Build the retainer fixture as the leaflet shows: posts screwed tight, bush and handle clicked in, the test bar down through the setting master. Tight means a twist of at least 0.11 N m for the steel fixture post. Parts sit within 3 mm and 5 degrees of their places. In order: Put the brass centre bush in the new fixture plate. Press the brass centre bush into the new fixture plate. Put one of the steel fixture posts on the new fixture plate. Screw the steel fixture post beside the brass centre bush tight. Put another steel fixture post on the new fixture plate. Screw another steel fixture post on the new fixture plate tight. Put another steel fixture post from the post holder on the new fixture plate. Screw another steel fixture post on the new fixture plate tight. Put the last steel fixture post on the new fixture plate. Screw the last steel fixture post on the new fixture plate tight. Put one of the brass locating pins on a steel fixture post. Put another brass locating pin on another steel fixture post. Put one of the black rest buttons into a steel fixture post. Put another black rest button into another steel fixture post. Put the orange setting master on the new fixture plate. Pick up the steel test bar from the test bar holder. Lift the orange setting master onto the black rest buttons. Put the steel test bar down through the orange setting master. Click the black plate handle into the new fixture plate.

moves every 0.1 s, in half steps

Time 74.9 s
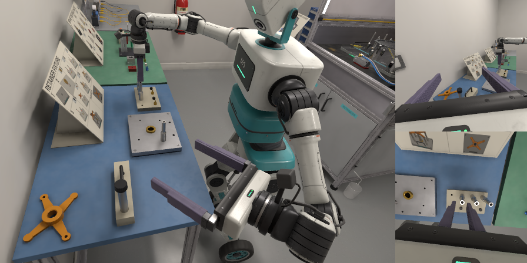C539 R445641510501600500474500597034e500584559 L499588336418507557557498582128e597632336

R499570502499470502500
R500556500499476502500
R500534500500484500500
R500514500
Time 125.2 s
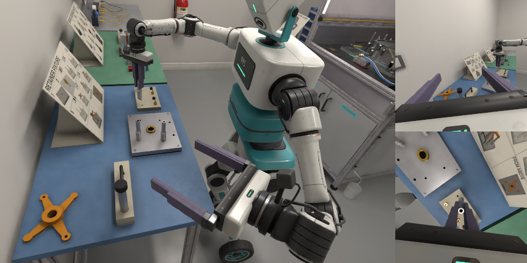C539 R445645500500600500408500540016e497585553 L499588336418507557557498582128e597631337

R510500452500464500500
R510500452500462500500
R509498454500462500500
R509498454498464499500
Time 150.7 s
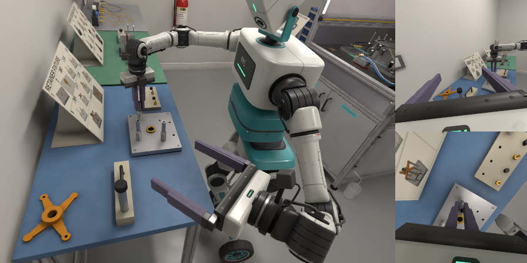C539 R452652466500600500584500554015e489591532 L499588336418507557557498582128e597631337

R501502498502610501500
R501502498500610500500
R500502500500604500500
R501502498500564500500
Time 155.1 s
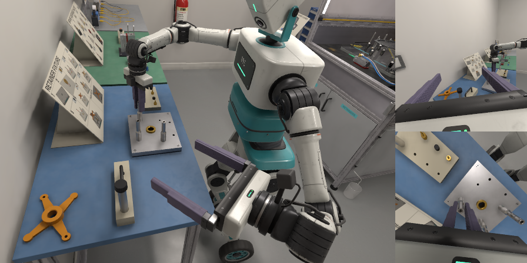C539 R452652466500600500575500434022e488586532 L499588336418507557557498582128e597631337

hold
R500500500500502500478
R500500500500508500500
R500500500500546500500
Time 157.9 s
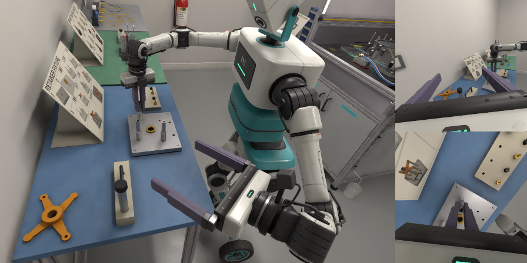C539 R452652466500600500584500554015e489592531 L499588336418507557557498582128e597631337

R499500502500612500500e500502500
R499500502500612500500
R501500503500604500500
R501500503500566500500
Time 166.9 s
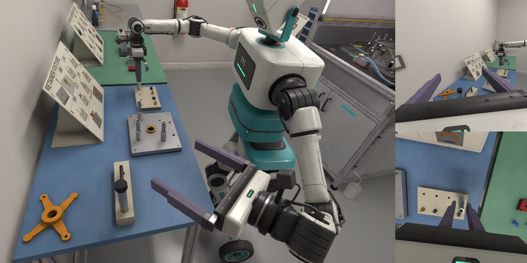C539 R437653534500600500470500595022e505588565 L499588336418507557557498582128e597631337

hold
hold
hold
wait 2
R500484500
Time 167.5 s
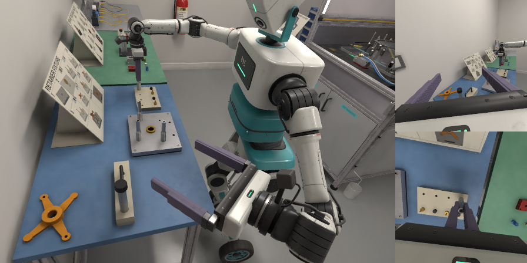C539 R437653534500600501470499595016e505588565 L499588336418507557557498582128e597631337

R501468498500498500500
R511460481500486500500
R521466463500474500500
R520478465500466500500
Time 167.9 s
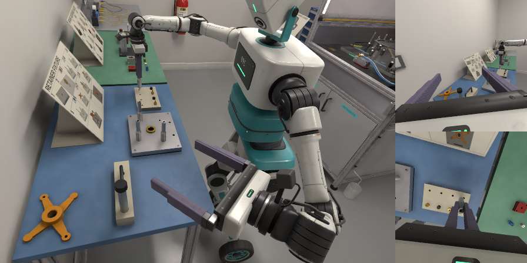C539 R439646530500600501460499592016e505586565 L499588336418507557557498582128e597631337

R517488472498464499500
R516494474498464499500
R517496472500464500500
R518496469500464500500e500494500
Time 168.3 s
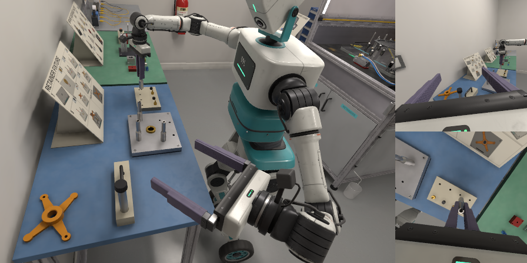C539 R442645524500600501436499577016e505586565 L499588336418507557557498582128e597631337

R520498465498464499500e495494496
R521498463498464499500e495494496
R521498461500464500500e494502493
R522496460500464500500e494502493
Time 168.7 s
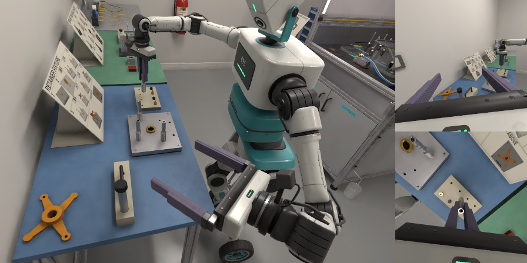C539 R447645516500600500418500557016e505585564 L499588336418507557557498582128e597631337

R525498459500464500500
R525500459500464500500
R523498458498464499500
R526500457499464497500
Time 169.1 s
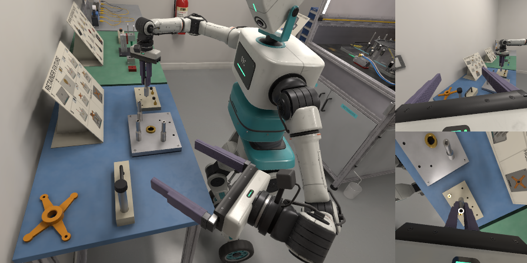C539 R452644507500600500405500532016e503585562 L499588336418507557557498582128e597631337

R526500457500464500500
R525500459500464500500
R523498458500464500500
R523498458500464500500
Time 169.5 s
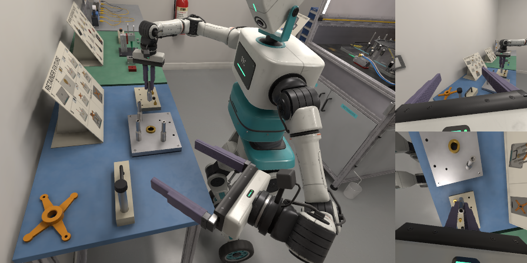C539 R458645498500600500400500505016e501586559 L499588336418507557557498582128e597631337

R525498459500464500500
R525498459498464499500
R525500459500464500500
R522500460500462500500
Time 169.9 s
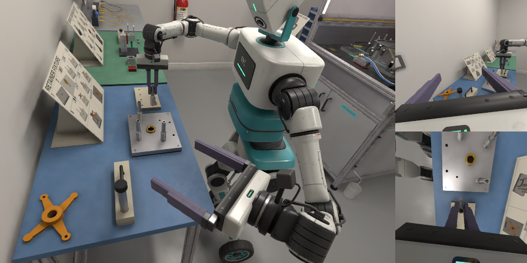C539 R463645488500600500403499477016e498586555 L499588336418507557557498582128e597631337

R521500461501464498500
R521500463501464498500
R519500467500464500500
R517500471497464501500
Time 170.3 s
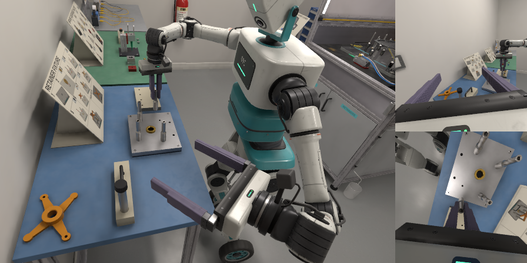C539 R467645481500600500413500451016e495586550 L499588336418507557557498582128e597631337

R517500472498464499500
R517502471500466500500
R518504469500468500500
R518510469500474500500
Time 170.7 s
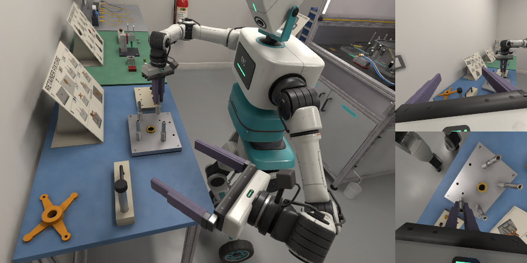C539 R471646474500600500429500430016e493587546 L499588336418507557557498582128e597631337

R517514472500482500500
R510508483500490500500
hold
R500498500
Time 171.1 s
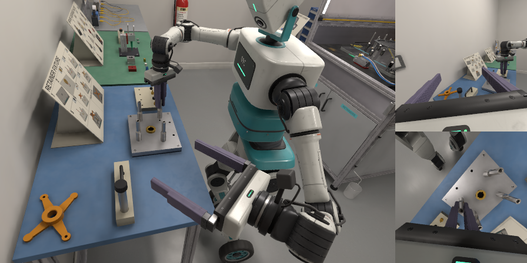C539 R474648470500600500435500424016e492588543 L499588336418507557557498582128e597631337

hold
hold
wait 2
R501504498
R501510498
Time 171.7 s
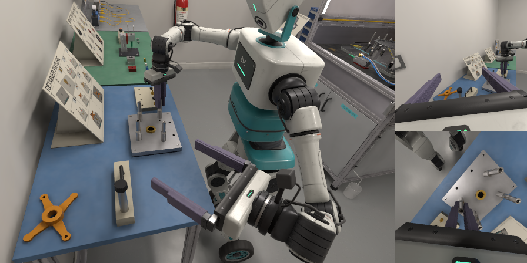C539 R474648470500600500435500424016e492588543 L499588336418507557557498582128e597631337

R501514498
R500514500
hold
R500502500
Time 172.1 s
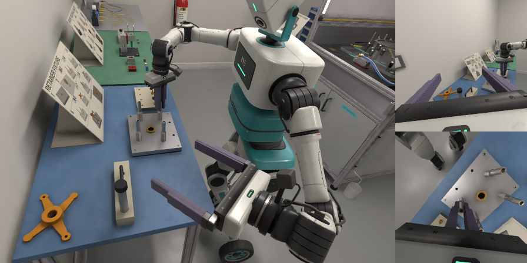C539 R474651470500600500435500424016e492589543 L499588336418507557557498582128e597631337

hold
hold
R500502500500544500500e499496497
R500502500500588500500
R500502500500604500500
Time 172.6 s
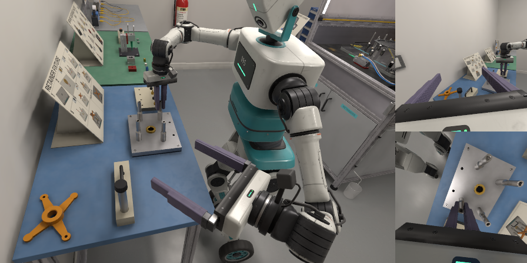C539 R474651470500600500410500457016e492589543 L499588336418507557557498582128e597631337

R500502500500606500500
R500502500500606500500
R500502500500604500500
R500502500500604500500
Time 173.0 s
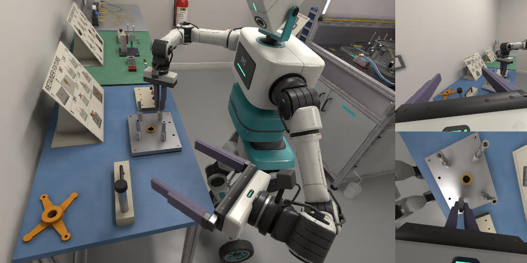C539 R474651470500600500406500534016e492590542 L499588336418507557557498582128e597631337

R500502500500604500500
R500502500500604500500
R500502500500604500500e499500497
R500502500500606500500
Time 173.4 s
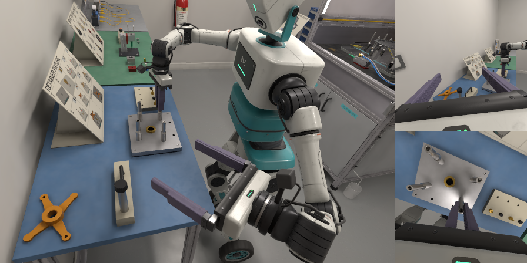C539 R473651470500600500458500591016e492591542 L499588336418507557557498582128e597631337

R500502500500606500500
R502502501500604500500
R500502500500604500500
R500502500500604500500
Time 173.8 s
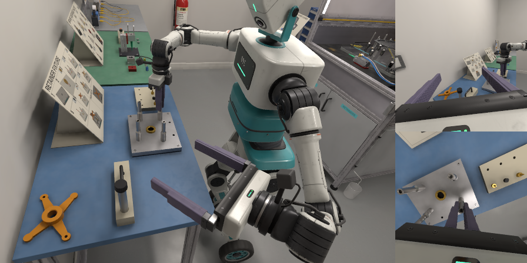C539 R473651470500600500536500593016e492592542 L499588336418507557557498582128e597631337

R500502500500604500500
R501502498500606500500
R501502498500606500500
R501502498500604500500
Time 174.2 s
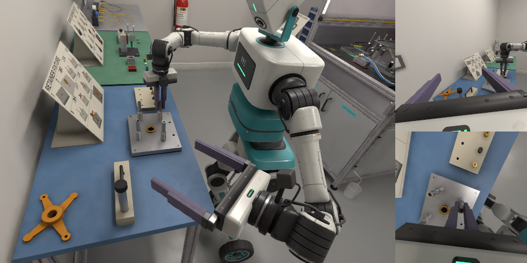C539 R474651470500600500592500540016e492594542 L499588336418507557557498582128e597631337

R501502498500596500500
R501502498500560500500
R501502498500522500500
hold
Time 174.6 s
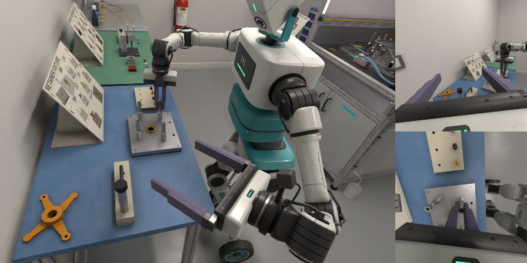C539 R474651470500600500600500504016e492595542 L499588336418507557557498582128e597631337

hold
R500498500500500500500
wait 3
R500500500500500500510
R501504498500492500506
R501504498500452500500
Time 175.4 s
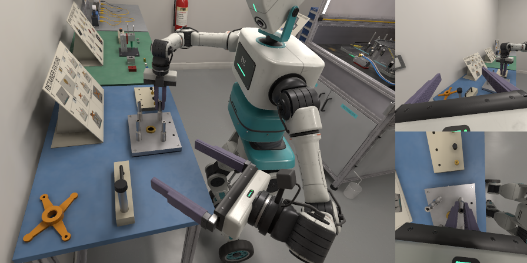C539 R474651470500600500600500505016e492595542 L499588336418507557557498582128e597631337

R501504498500410500500
R498500499500394500500
R499500502500390500500
R500500500500390500500
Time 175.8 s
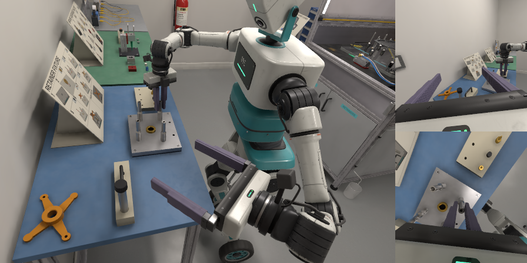C539 R474651470500600500570500571022e492594542 L499588336418507557557498582128e597631337

R500500500500390500500
R500500500500390500500
R500500500500390500500
R500500500500388500500
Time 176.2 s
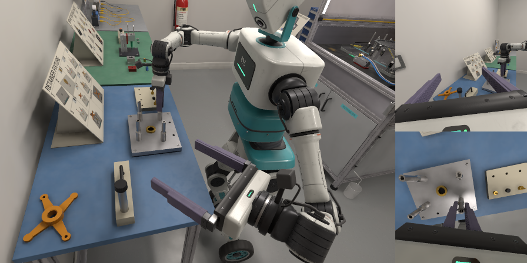C539 R474651470500600501494499600022e492593542 L499588336418507557557498582128e597631337

R500500500500388500500
R500500500498390499500
R500500500500390500500
R499500502500390500500
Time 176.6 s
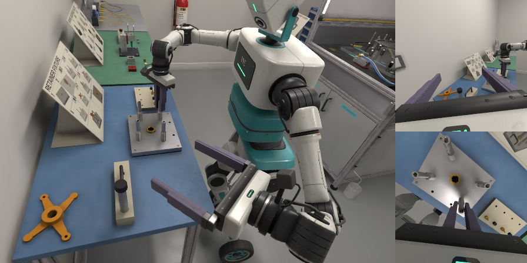C539 R474651470500600500422500562022e492592542 L499588336418507557557498582128e597631337

R500498500500390500500
R500500500500390500500
R500500500500390500500
R500500500500390500500
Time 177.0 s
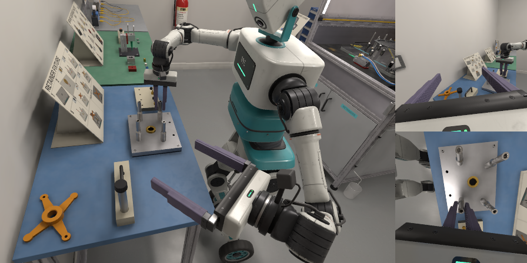C539 R474651470500600500401500484022e492591543 L499588336418507557557498582128e597631337

R500500500500390500500
R500500500500390500500
R500500500500390500500e499488502
R500500500501388498500
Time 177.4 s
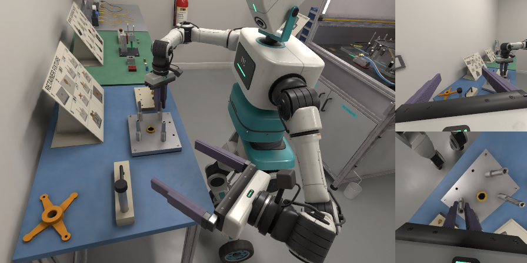C539 R474651470500600500446499416022e492589543 L499588336418507557557498582128e597631337

R500500500502388501500
R500500500500390500500
R500500500500390500500
R500500500500390500500
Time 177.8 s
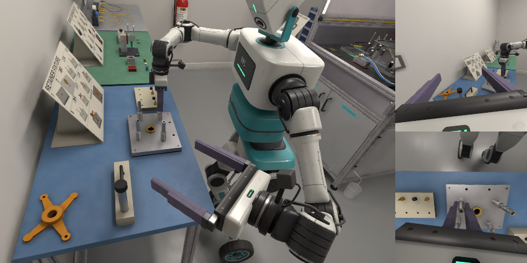C539 R474651470500600500526500404022e492588543 L499588336418507557557498582128e597631337

R500500500502390501500
R500500500502390501500
R500500500500396500500
R500500500500436500500
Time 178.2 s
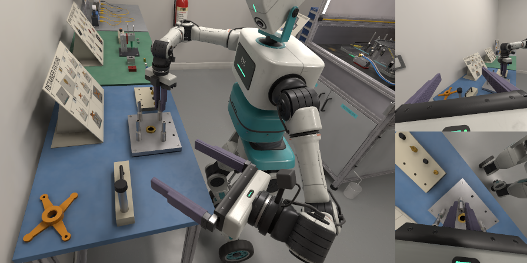C539 R474651470500600500588500453022e492588543 L499588336418507557557498582128e597631337

R500500500500478500500
R500500500
hold
R500500500500502500478
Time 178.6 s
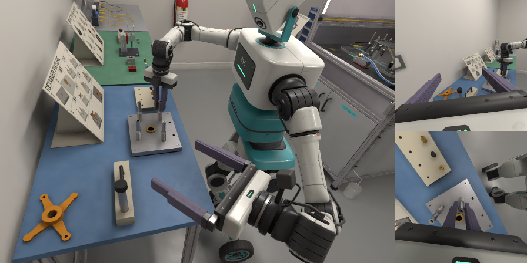C539 R474651470500600500593500462022e492588543 L499588336418507557557498582128e597631337

hold
R500500500500508500500
R500500500500546500500
R500500500500588500500
